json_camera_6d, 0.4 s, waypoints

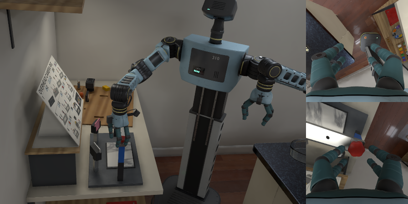R -148 158 1245, -9 88 46, 48 45 -76, 53, tips 19 -35 131, 19 34 131, -19 34 131, -19 -34 131. L 426 66 1214, -9 88 46, -89 -28 37, 60, tips 19 38 131, 19 -38 131, -19 -37 131, -19 38 131. Base. Camera 978, 9 -88 -46
{"right": {"position": [-0.148, 0.158, 1.245], "rotation": [0.875, -0.153, 0.460, 0.476, 0.447, -0.757], "gripper": 0.053, "thumb": [0.019, -0.035, 0.131], "index": [0.019, 0.034, 0.131], "middle": [-0.019, 0.034, 0.131], "ring": [-0.019, -0.034, 0.131]}, "left": {"position": [0.426, 0.066, 1.214], "rotation": [-0.456, 0.375, -0.807, -0.885, -0.285, 0.368], "gripper": 0.060, "thumb": [0.019, 0.038, 0.131], "index": [0.019, -0.038, 0.131], "middle": [-0.019, -0.037, 0.131], "ring": [-0.019, 0.038, 0.131]}, "base": [0.000, 0.000, 0.000]}

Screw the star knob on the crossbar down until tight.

{"right": {"position": [-0.138, 0.163, 1.238], "rotation": [0.269, -0.421, 0.866, 0.958, 0.205, -0.198], "gripper": 0.052, "thumb": [0.019, -0.034, 0.131], "index": [0.019, 0.034, 0.131], "middle": [-0.019, 0.034, 0.131], "ring": [-0.019, -0.034, 0.131]}, "left": {"position": [0.426, 0.066, 1.213], "rotation": [-0.456, 0.375, -0.807, -0.885, -0.284, 0.368], "gripper": 0.060, "thumb": [0.019, 0.039, 0.131], "index": [0.019, -0.037, 0.131], "middle": [-0.019, -0.038, 0.131], "ring": [-0.019, 0.038, 0.131]}, "base": [0.000, 0.000, 0.000]}
